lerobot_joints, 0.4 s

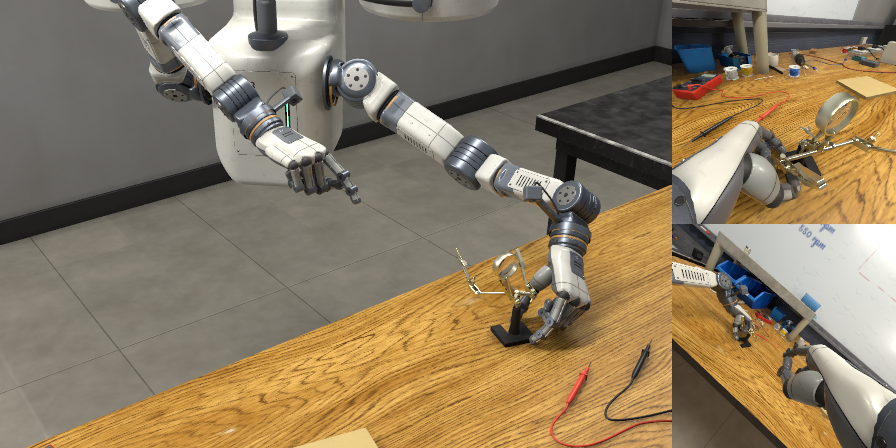R joints 139 -3 -133 94 2 0 146, 450 184 178, 18 31 -93, 49 79 36, 0, tips 33 78 94, 28 110 121, 5 41 64, -10 38 59, -22 37 55. L joints 32 57 8 47 80 -67 -4, 501 517 14, 28 -55 -79, -89 -46 1, 27, tips 16 -18 124, 15 -75 125, 6 -44 71, -10 -40 63, -21 -39 56. Torso joints 410. Camera 1614 424 761, -87 -16 -46, -18 98 -2
{"right_j1.pos": 139.0, "right_j2.pos": -2.5, "right_j3.pos": -132.9, "right_j4.pos": 94.1, "right_j5.pos": 1.7, "right_j6.pos": 0.3, "right_j7.pos": 146.4, "right_grip.pos": 0, "right_thumb_x.pos": 33.1, "right_thumb_y.pos": 78.0, "right_thumb_z.pos": 94.4, "right_index_x.pos": 28.4, "right_index_y.pos": 109.7, "right_index_z.pos": 121.3, "right_middle_x.pos": 5.4, "right_middle_y.pos": 40.6, "right_middle_z.pos": 63.7, "right_ring_x.pos": -10.2, "right_ring_y.pos": 38.0, "right_ring_z.pos": 58.6, "right_little_x.pos": -22.2, "right_little_y.pos": 37.3, "right_little_z.pos": 54.5, "left_j1.pos": 32.0, "left_j2.pos": 56.7, "left_j3.pos": 8.0, "left_j4.pos": 47.3, "left_j5.pos": 80.2, "left_j6.pos": -66.8, "left_j7.pos": -3.9, "left_grip.pos": 28, "left_thumb_x.pos": 16.0, "left_thumb_y.pos": -17.7, "left_thumb_z.pos": 124.2, "left_index_x.pos": 15.3, "left_index_y.pos": -75.3, "left_index_z.pos": 125.0, "left_middle_x.pos": 6.2, "left_middle_y.pos": -43.7, "left_middle_z.pos": 70.7, "left_ring_x.pos": -9.7, "left_ring_y.pos": -40.0, "left_ring_z.pos": 62.6, "left_little_x.pos": -20.9, "left_little_y.pos": -39.2, "left_little_z.pos": 56.4, "t1.pos": 409.9}

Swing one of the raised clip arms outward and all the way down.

{"right_j1.pos": 138.3, "right_j2.pos": -3.1, "right_j3.pos": -132.9, "right_j4.pos": 93.3, "right_j5.pos": 1.7, "right_j6.pos": 0.2, "right_j7.pos": 146.3, "right_grip.pos": 0, "right_thumb_x.pos": 33.5, "right_thumb_y.pos": 78.8, "right_thumb_z.pos": 94.5, "right_index_x.pos": 28.4, "right_index_y.pos": 110.3, "right_index_z.pos": 121.4, "right_middle_x.pos": 5.4, "right_middle_y.pos": 40.7, "right_middle_z.pos": 63.6, "right_ring_x.pos": -10.3, "right_ring_y.pos": 38.1, "right_ring_z.pos": 58.6, "right_little_x.pos": -21.6, "right_little_y.pos": 37.6, "right_little_z.pos": 54.8, "left_j1.pos": 28.4, "left_j2.pos": 56.6, "left_j3.pos": 9.3, "left_j4.pos": 52.0, "left_j5.pos": 80.3, "left_j6.pos": -66.0, "left_j7.pos": -0.8, "left_grip.pos": 6, "left_thumb_x.pos": 17.0, "left_thumb_y.pos": -47.5, "left_thumb_z.pos": 116.1, "left_index_x.pos": 18.7, "left_index_y.pos": -46.5, "left_index_z.pos": 117.2, "left_middle_x.pos": 6.2, "left_middle_y.pos": -43.7, "left_middle_z.pos": 66.6, "left_ring_x.pos": -9.6, "left_ring_y.pos": -39.9, "left_ring_z.pos": 58.7, "left_little_x.pos": -20.7, "left_little_y.pos": -39.2, "left_little_z.pos": 53.7, "t1.pos": 409.8}
